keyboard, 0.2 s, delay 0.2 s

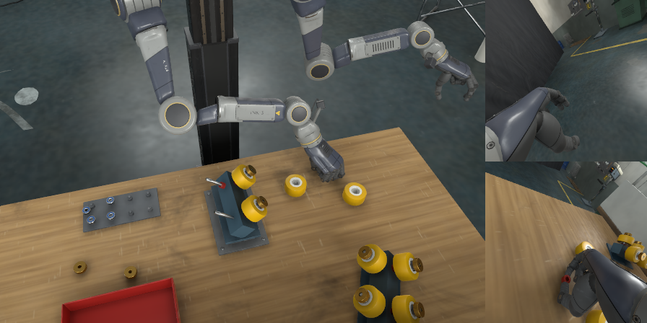R 237 873 689, 0 100 0, 83 0 -56, 4, tips 18 33 106, 19 59 108, 6 44 68, -10 40 60, -21 40 54. L 666 789 946, 20 97 -14, -94 23 26, 62, tips 15 -8 124, 24 -85 125, 6 -85 125, -10 -40 67, -21 -39 59. Base. Camera 870, 0 76 65, 100 0 0

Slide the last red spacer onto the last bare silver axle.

R> r8 w1 x4 middle 0 1 0 ring -1 1 -1 little 0 1 -1
